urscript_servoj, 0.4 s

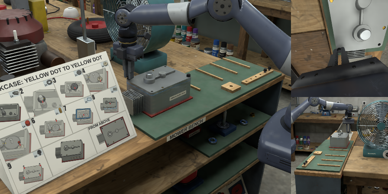R joints -14 61 36 0 83 108, 675 158 129, -1 0 -100, -100 6 1, 12. Torso joints 528. Base. Camera -48 1046 653, 52 -71 -48, -81 -59 0
servoj([-0.2483, 1.0727, 0.6196, 0.0061, 1.4554, 1.8810])
rq_move(227)
set_torso([0.528])
set_base([0.000, 0.000, 0.0000])

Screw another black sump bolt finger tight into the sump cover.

servoj([-0.2470, 1.0727, 0.6201, 0.0110, 1.4527, 2.5236])
rq_move(235)
set_base([0.000, 0.000, -0.0001])
